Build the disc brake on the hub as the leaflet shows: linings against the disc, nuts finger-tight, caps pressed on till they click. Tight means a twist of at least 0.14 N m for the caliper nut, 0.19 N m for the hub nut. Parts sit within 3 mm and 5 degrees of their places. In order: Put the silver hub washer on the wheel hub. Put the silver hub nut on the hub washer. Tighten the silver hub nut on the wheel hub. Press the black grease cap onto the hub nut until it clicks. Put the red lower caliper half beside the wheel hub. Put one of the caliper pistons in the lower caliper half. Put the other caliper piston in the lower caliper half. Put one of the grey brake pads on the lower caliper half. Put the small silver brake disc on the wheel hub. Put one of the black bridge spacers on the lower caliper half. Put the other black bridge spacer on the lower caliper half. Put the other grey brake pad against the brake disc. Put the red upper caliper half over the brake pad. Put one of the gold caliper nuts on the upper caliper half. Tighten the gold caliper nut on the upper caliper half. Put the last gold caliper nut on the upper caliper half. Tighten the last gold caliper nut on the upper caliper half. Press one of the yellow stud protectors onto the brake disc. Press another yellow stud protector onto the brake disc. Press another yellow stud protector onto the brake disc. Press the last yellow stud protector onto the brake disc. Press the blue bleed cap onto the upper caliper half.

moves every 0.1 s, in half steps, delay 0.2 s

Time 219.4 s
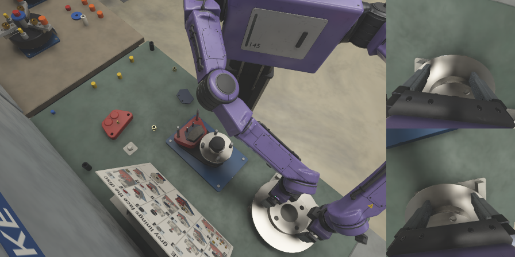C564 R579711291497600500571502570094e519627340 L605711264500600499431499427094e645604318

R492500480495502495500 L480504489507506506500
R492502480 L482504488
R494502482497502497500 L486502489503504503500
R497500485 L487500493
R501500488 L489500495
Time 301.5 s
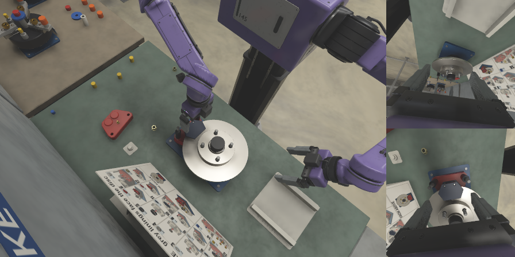C564 R507678347498600500568501573094e470594414 L575674305443575533449499414094e672630341

hold
R493500503500504500500
R484500507500508500500
R466500513500518500500
R448500519500526500500
R430502527500534500500e468492542
R416502534500540500500e464494551
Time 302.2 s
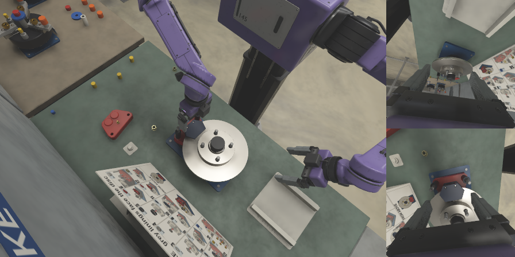C564 R504678348498600500573501569094e468593416 L576674305443575533449499414094e672630341

R409504537500544498500e463494555
R408504536500548498500e467494554
R406506534500548500500e472496551
R405508531500548500500e475500548
R403514527500548500500e478504542
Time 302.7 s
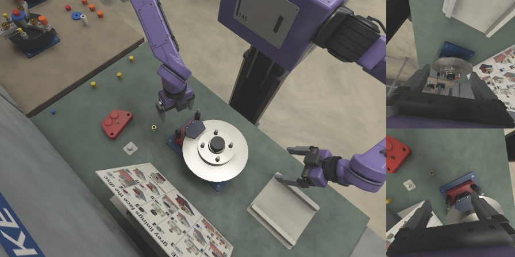C564 R487679355499600501590501544094e461591427 L575674305443575533449499414094e672630341

R402522523500548500500e480510534
R401530518502548500500e484516525
R400534514502546500500e486520517
R399536510500546500500e489524512
R400536508500546502500e490526508
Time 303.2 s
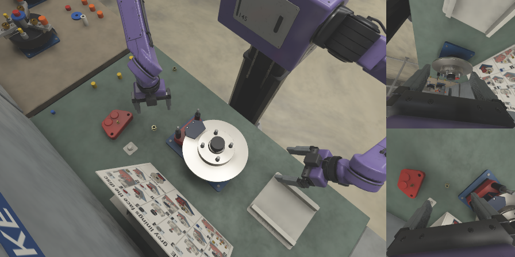C564 R467683360499600501599500510094e457594434 L575674306443575533449499414094e672630341

R398538507500548502500
R397538509500548502500
R402542508500546500500
R408542508500544500500
R421544504500538502500
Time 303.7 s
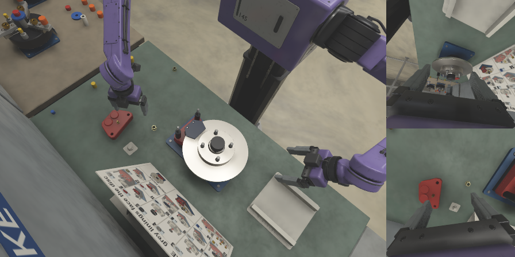C564 R447691362500600502597501476094e456600435 L576674305443575533449499414094e672630341

R437550506500532502500
R456556502500524502500
R469560501500516502500e504546484
R480558499500512502500
R485552501500510500500
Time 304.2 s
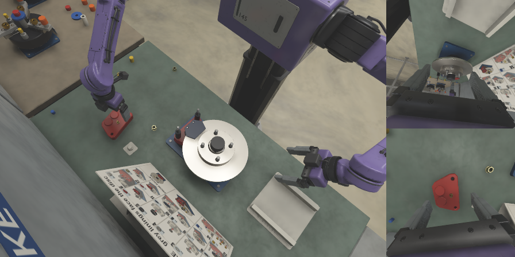C564 R433701363500600502588501453094e456608431 L575674305443575533449499414094e672630341

R490538500
R494526499
R498514498500502502500
hold
hold
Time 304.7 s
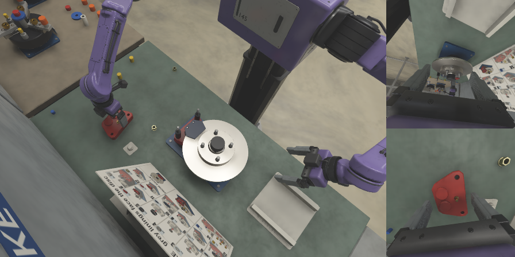C564 R430710363500600502586501448094e458615428 L575674305443575533449499414094e672630341

hold
R500502500
R498504500
R498510500
R498516500
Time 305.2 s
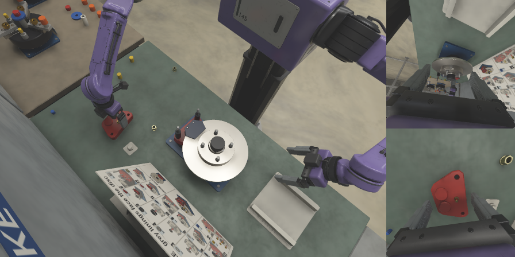C564 R430711363500600502585501448094e458615428 L575674305443575533449499414094e672630341

R498522500
R498526500
R496524499
R496520499
R498514500
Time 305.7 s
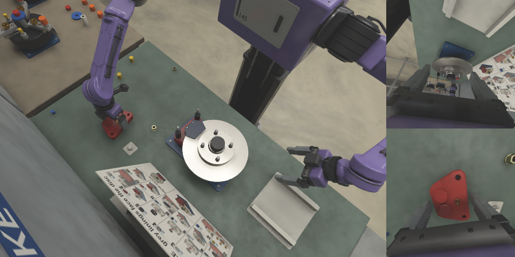C564 R429715362500600502585501448094e459618427 L575674305443575533449499414094e672630341

R500508500
hold
hold
hold
R500500500500500500460
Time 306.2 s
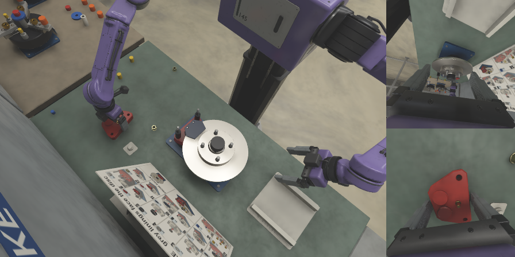C564 R429717362500600502585501448094e459619426 L575674305443575533449499414094e672630341

R500500500500500500460
R500500500500500500490
R500500500500500500490
R500500500500500500490
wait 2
R500498500
R500496500
R500488500
R500482500
R500472500
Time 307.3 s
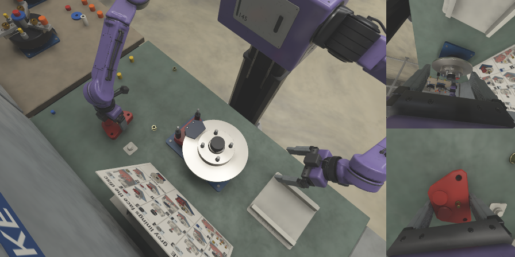C564 R429717362500600502585501448084e459619426 L575674305443575533449499414094e672630341

R500466500
R502466500
R502466500
R500470500
R500478502
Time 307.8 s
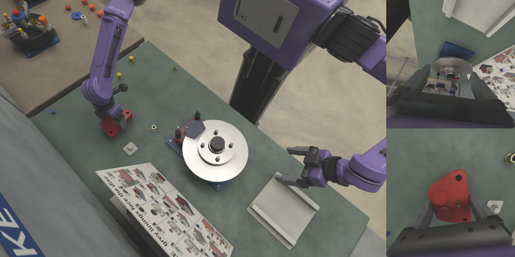C564 R429713362500600502585501448084e458615427 L575674305443575533449499414094e672630341

Re496502507
hold
hold
hold
hold
